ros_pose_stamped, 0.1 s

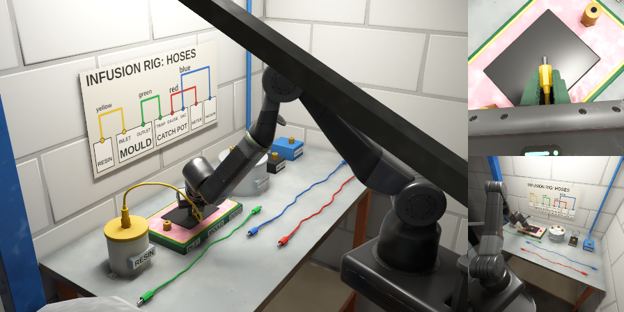R 598 313 55, 51 -20 -84, -36 -93 0, 17. Base. Camera -464 939 782, 74 -54 -40, -60 -80 -1
pose: {position: {x: 0.5978, y: 0.3126, z: 0.0551}, orientation: {x: 0.942, y: -0.175, z: 0.282, w: 0.054}}
gripper: {position: 0.0167}
base: {forward: 0.0000, left: 0.0000, turn_left: 0.000}

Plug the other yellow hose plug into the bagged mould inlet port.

pose: {position: {x: 0.5983, y: 0.3128, z: 0.0660}, orientation: {x: 0.943, y: -0.175, z: 0.278, w: 0.053}}
gripper: {position: 0.0000}
